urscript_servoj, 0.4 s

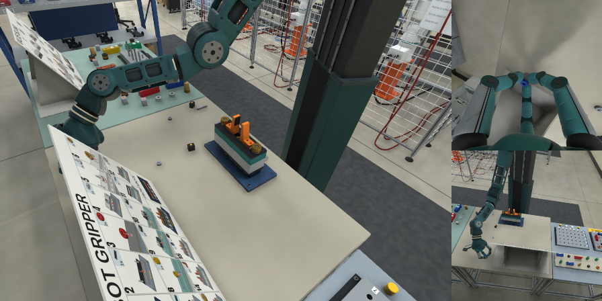R joints -11 29 52 40 -39 151, 597 198 49, 3 37 -93, -90 -38 -19, 12, tips 0 -16 152, 9 5 151, -15 9 152. Torso joints 767. Base. Camera 330 658 551, -13 -72 -68, -99 15 4
servoj([-0.1876, 0.5148, 0.9144, 0.6995, -0.6882, 2.6441])
rq_move(234)
set_thumb([0.000, -0.016, 0.152])
set_index([0.009, 0.005, 0.151])
set_middle([-0.015, 0.009, 0.152])
set_torso([0.767])
set_base([0.000, 0.000, 0.0000])

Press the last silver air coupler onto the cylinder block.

servoj([-0.1876, 0.4828, 1.1781, 0.5618, -0.8756, 2.8370])
rq_move(255)
set_thumb([0.000, -0.009, 0.149])
set_index([0.004, 0.003, 0.148])
set_middle([-0.006, 0.003, 0.147])
set_base([0.000, 0.000, 0.0001])
